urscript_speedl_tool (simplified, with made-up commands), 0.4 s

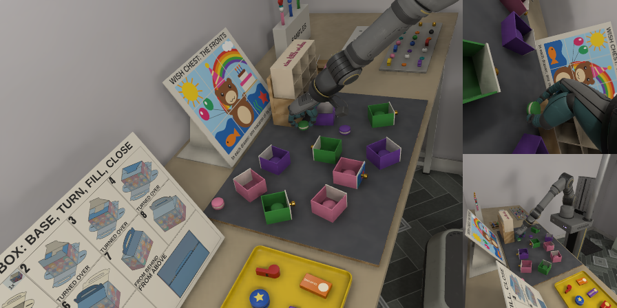R 73 636 912, 5 94 34, -99 0 13, 15, tips 13 20 105, 13 58 105, 5 37 55. Base. Camera 677, -12 61 79, 98 19 0

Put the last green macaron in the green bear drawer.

speedl(in_tool([0.050, -0.033, -0.131, -0.07, 0.04, -0.21]), a=5)
rq_move(254)
set_thumb([0.000, 0.000, 0.000])
set_index([0.000, 0.000, 0.000])
set_middle([0.000, 0.000, -0.002])
set_base([0.000, 0.000, 0.000])
